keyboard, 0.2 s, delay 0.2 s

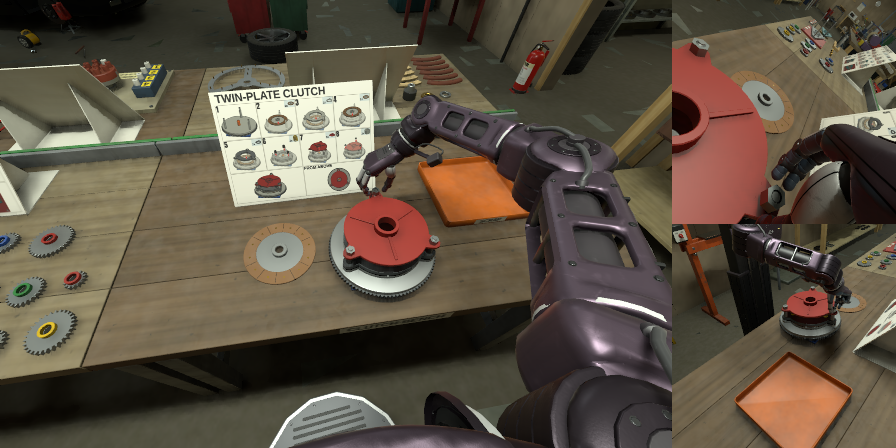R 96 471 475, 1 100 0, -99 1 -12, 29, tips 13 18 104, 20 60 105, 5 60 106, -8 33 55, -18 32 50. Base. Head -13 52. Camera 1449, 0 79 61, 100 0 0

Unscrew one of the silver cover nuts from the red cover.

> e17
